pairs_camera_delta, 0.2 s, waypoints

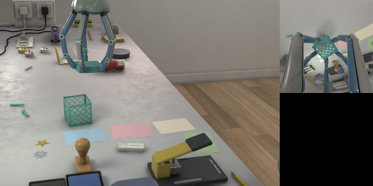R -133 -74 951, -6 95 31, 38 31 -87, 68, tips 0 -43 191, 37 -12 191, 23 32 191, -23 32 191, -38 -12 191. Camera 1212, 3 -92 -39

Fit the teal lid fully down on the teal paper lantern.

position x=-23 y=+10 z=-23 rotation rx=-0.9 ry=-1.2 rz=+0.2 grip=-15 thumb thumb_x=+0 thumb_y=+10 thumb_z=-2 index index_x=-9 index_y=+0 index_z=-2 middle middle_x=-1 middle_y=-6 middle_z=-1 ring ring_x=+2 ring_y=-5 ring_z=-1 little little_x=+9 little_y=+0 little_z=-2
